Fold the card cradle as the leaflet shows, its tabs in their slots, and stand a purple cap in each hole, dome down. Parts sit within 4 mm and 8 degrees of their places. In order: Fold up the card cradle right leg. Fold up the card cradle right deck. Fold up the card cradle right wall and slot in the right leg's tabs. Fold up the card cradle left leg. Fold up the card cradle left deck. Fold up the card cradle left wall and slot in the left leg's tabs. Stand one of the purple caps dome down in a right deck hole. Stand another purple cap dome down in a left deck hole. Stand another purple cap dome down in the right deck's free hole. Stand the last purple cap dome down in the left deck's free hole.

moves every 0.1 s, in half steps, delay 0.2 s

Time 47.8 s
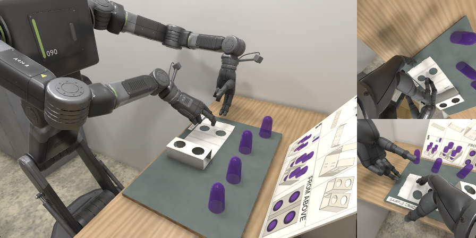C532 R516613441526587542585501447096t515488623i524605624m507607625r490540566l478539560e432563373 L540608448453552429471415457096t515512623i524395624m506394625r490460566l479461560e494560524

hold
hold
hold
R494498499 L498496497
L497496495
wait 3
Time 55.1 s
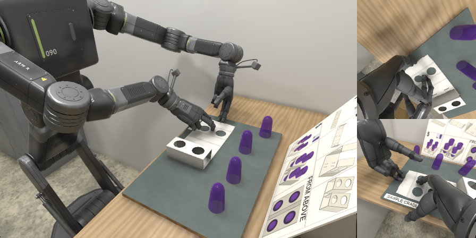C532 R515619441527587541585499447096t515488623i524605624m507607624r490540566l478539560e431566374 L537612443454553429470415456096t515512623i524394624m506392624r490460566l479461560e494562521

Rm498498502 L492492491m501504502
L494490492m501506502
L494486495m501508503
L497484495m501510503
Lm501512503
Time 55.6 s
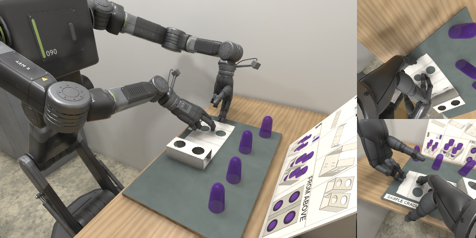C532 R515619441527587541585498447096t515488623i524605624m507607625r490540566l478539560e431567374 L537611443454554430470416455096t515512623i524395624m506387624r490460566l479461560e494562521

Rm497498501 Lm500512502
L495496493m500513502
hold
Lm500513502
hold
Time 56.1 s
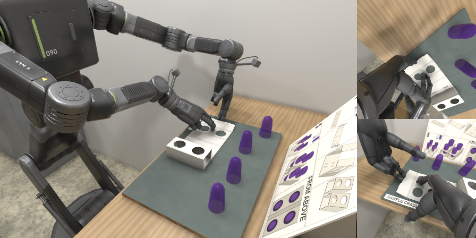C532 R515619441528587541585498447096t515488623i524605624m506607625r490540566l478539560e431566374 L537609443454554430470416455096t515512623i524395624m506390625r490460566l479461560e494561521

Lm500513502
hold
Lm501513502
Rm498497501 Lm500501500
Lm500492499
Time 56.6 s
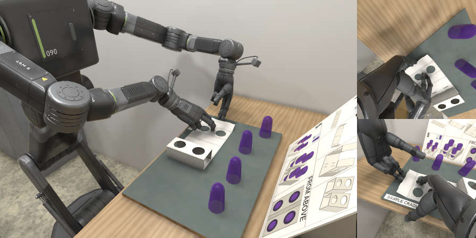C532 R515619441528587541585498447096t515488623i524605624m506607625r490540566l478539560e431566374 L536609442453553430470415456096t515512623i524395624m506402626r490460566l479461560e494561521

Lm500491499
Lm500494499
hold
hold
hold
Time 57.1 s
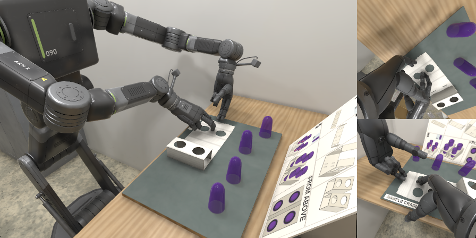C532 R515619441528587541585498447096t515488623i524605624m507607625r490540566l478539560e431566374 L536609442453553429471415456096t515512623i524395624m507394625r490460566l479461560e494562521

hold
hold
hold
Rm497497502
hold
hold
hold
hold
Rm497497501
hold
hold
Rm498497500
hold
hold
hold
hold
hold
hold
hold
Rm498497502
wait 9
Rm498497501
hold
hold
hold
hold
hold
Rm498497500
hold
hold
hold
hold
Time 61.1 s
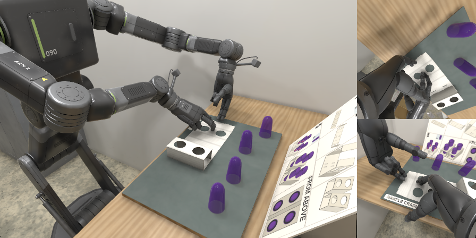C532 R515619441527587541585498447096t515488623i524605624m506607625r490540566l478539560e431566375 L536609442453553429471415456096t515512623i524395624m507394625r490460566l479461560e494562521

Rm497497502
hold
hold
hold
hold
hold
Rm498496501
hold
hold
hold
hold
hold
hold
hold
hold
Rm498497502
hold
hold
hold
hold
hold
Rm498497501
hold
Rm498497500
hold
hold
Rm497497501
hold
hold
hold
hold
hold
hold
hold
Rm498496502
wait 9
Rm498497501
hold
hold
hold
hold
hold
hold
hold
Rm497497500
hold
hold
hold
L506498513500498500500
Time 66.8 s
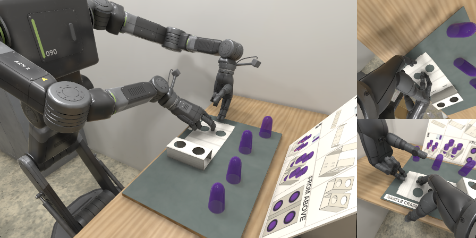C532 R516619441528587541585498447096t515488623i524605624m506607624r490540566l478539560e431566375 L536609442453553429471415456096t515512623i524395624m507394625r490460566l479461560e494562521

Rm498497502 L513500525
L513504525
L504510512
Rm498496502 L499514498
L492514488
L489508484
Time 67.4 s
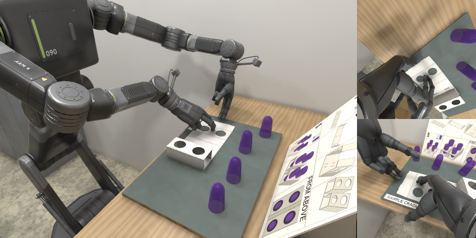C532 R515619441528587541585498447096t515488623i524605624m506607625r490540566l478539560e431566374 L539611446454552429471415456096t515512623i524395624m507394625r490460566l479461560e494562523

Rm498496501 L487502482
L486502480
L486502480
L488498482498500501500
L489496484e501496502
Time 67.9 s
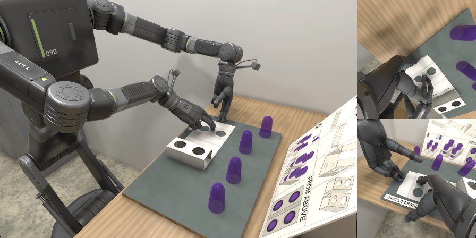C532 R515619441528587541585498447096t515488623i524605624m506607625r490540566l478539560e431566374 L537612443454553429471415455096t515512623i524395625m506393625r490460566l479461560e494563521

L491492487
L492490491m500505502
L493488493m500507503
L494486495m499510503
L494482492m499511503
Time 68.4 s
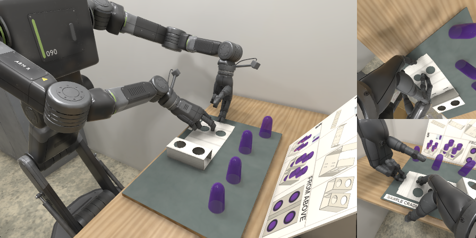C532 R516619441528587541584498447096t515488623i524605624m506606625r490540566l478539560e431567374 L536611442454554429471416455096t515512623i524395625m507387624r490460566l479461560e494561522

L492478488m499513503
L488476486m500514503
L486476483m500515503
L484478480m500515502
L481482476m499513502
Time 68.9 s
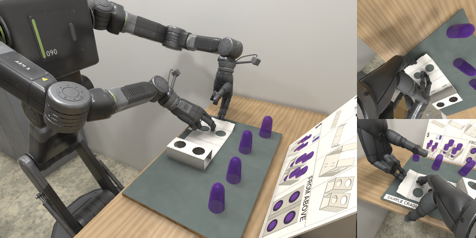C532 R516619441528587541584498447096t515488623i524605624m506606625r490540566l478539560e431567374 L536607442455554429470416455096t515512623i524395625m507389625r490460566l479461560e495560522

L483488475
L487488482m500494499
L498490497m501491499
L507496514
L517508527m500496499
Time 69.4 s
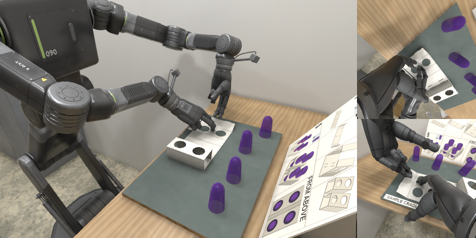C532 R515619441528587541585498447096t515488623i524605624m507606625r490540566l478539560e431567374 L533603437454553429471415456096t515512623i524395625m506400627r490460566l479461560e495560521

L517520532
L515520526
L511516519
L504508509
Rm497497501
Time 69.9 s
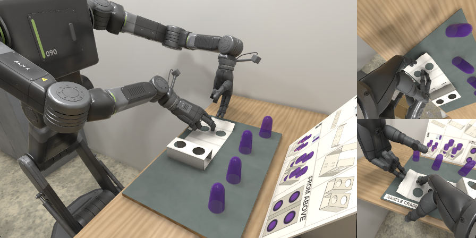C532 R515619441528587541585498447096t515488623i524605624m506606625r490540566l478539560e431567374 L537606443454552428471415456096t515512623i524395625m506394625r490460566l479461560e494560523

hold
hold
hold
hold
hold
hold
hold
hold
hold
Rm498497501
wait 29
R495494496503498505500 L501502502
R489474488 L504508502
R477434463502498503500 L502512503
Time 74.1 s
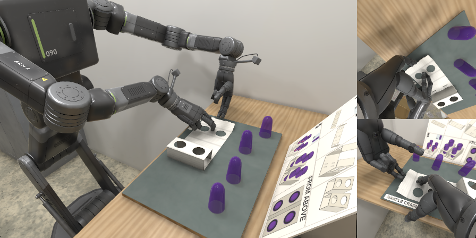C532 R515619441527587541585499447096t515488623i524605624m506607625r490540566l478539560e431566374 L538608444454552428471415456096t515512623i524395625m506394625r490460566l479461560e494560523

R457406435m501501500 L498512501
R437426402m502502499 L494510499
R421468382m502502499 L492510496
R414498372 L493506493
R419506379m500501500 L493502493
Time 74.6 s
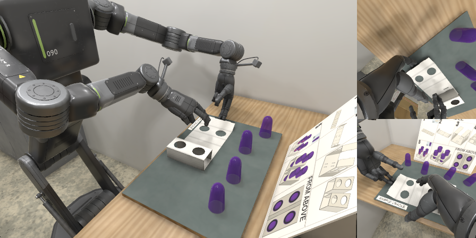C532 R504605423526587542585500447096t515488623i524605624m506605625r490540566l478539560e422558353 L538611445454552428471415456096t515512623i524395625m506394625r490460566l479461560e494562523

R445526417 L492498491
R471542462 L492496491
R490534492 L492488488
L492478488
L490472482
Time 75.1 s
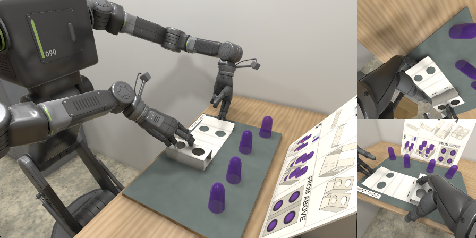C532 R493609405527587542585499448096t515488623i524606624m509607624r490540566l478539560e407559339 L536611442454553428471415456096t515512623i524395624m506394625r490460566l479461560e494562522

Rm496499501 L488472479
R497516499 L483474473
Rm495499502 L480478468502500499500
L476490461507500495500
Rm494499502 L472504456515500490500
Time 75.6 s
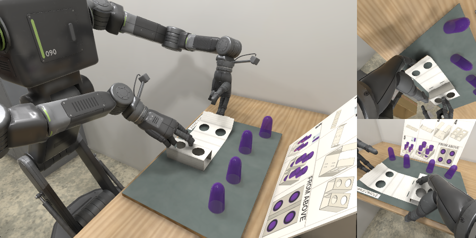C532 R493609405528587541585497448096t515488623i524606624m509607624r490540566l478539560e407559339 L533605437454553429471415456096t515512623i524394624m506393625r490460566l479461560e495561520

Rm493499502 L473514458518500487500i499500500
L476518461521500488500
Rm493499502 L481522465521500488500
L481524469518500488500e508498463
Rm493498501 L486524476513500491500i500503501
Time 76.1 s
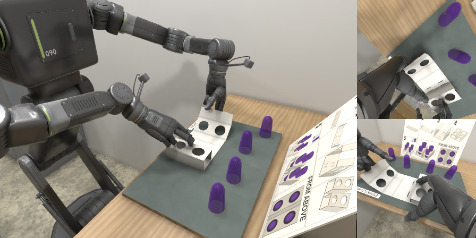C532 R493609406528587541585497448096t515488623i524606624m508607625r490540566l478539560e407559339 L528608429461568438463426443096t515512623i523392623m506393625r490460566l479461560e497561512

R498518497m493498501 L489524481i501505502
L489524484i501508503r500499501
L489520484i501510504
L489514484i500512504
Li500514505
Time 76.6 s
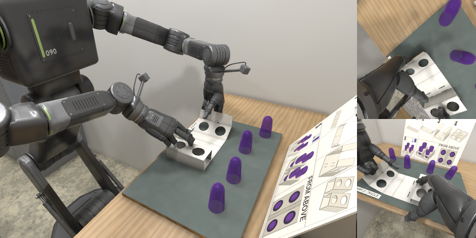C532 R493609406528587541585496448096t515488623i524606624m506607625r490540566l478539560e407559339 L527612428465575443460433437096t515512623i524386621m506393625r490460566l479461560e497561509

Li500516506
Li500515505
Li500517506
L490506485i500519506r500499501
Rm494497502 L494490492490504507500i500519506
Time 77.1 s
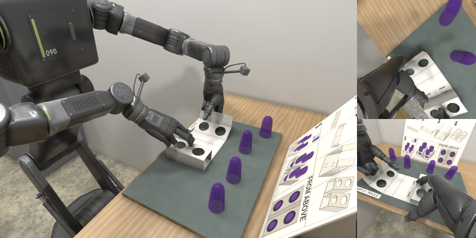C532 R493609406528587541585496448096t515488623i524606624m506607625r490540566l478539560e407559339 L527612428466575443460434437096t515512623i524389622m506393625r490460566l479461560e497561509

L501470502484504511500i500520506
L513458523474504515500r499499502
L526456545470502516500i499513503
L537470560471502515500i499509502
L540490565476502512500i499506501r500498503
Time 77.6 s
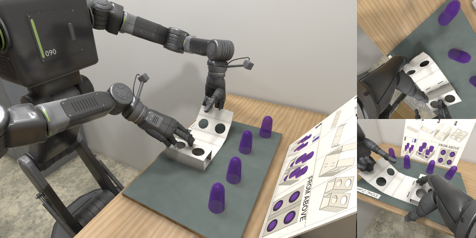C532 R493608405529587541585496448096t515488623i524606624m507605626r490540566l478539560e406559339 L529606430458563434467422446096t515512623i525402626m506393625r490461564l479461560e497560515

L525524539486502507500i500496499
Rm494498501 L508544512i500488497r500500499
L498536494i500488497
Rm495498501 Li500492498
hold
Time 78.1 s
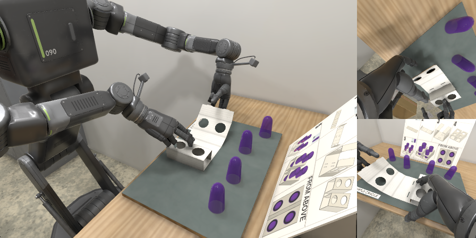C532 R493609405529587541585496448096t515488623i524606624m506606625r490540566l478539560e407559339 L534610439454553428471415456096t515512623i524397625m506393625r490459566l479461560e494562521

hold
L500500500500500500500
hold
Rm496498501
hold
hold
hold
hold
hold
hold
hold
hold
hold
hold
hold
hold
hold
hold
hold
Rm496497502
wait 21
L509468506
L518436512
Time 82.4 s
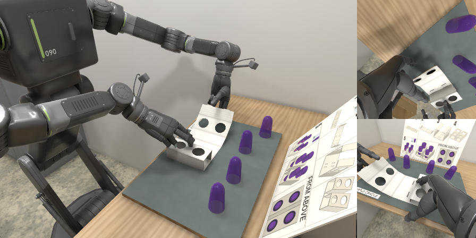C532 R493609405529587541585496448096t515488623i524606624m506607625r490540566l478539560e407559339 L534610439454553428471415456096t515512623i524394624m506393625r490460566l479461560e494562521

L515414507
L501416497e514464503
L491438487
L489468484
L489496481
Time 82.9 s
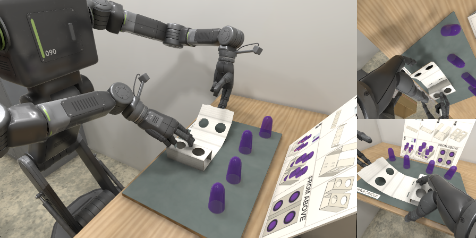C532 R493609405529587541585496448096t515488623i524606624m506607625r490540566l478539560e407559339 L536594440455553428471415456096t515512623i524394624m506393625r490460566l479461560e497555522

L493508483
L494518487
L494524492
L495528493
L495528493
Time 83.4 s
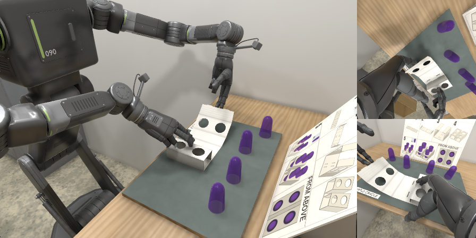C532 R493609405529587541585496448096t515488623i524606624m506607625r490540566l478539560e407559339 L533594437454553428471415456096t515512623i524394624m506393625r490460566l479461560e497557520

L494530492
L494528492
L495524489
Rm495497501 L493518486502500499500
L488518479507500495500
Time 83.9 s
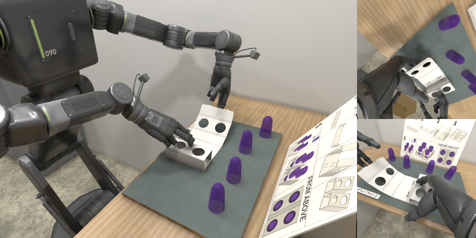C532 R493609405529587541585496448096t515488623i524606624m506607625r490540566l478539560e407559339 L532601435454553428471415456096t515512623i524394624m506393625r490460566l479461560e496560519

L485520474515500490500
L481520469520500486500
L479520466520500486500
L477522463521500488500
Rm495496502 L478526464519500489500r500500501
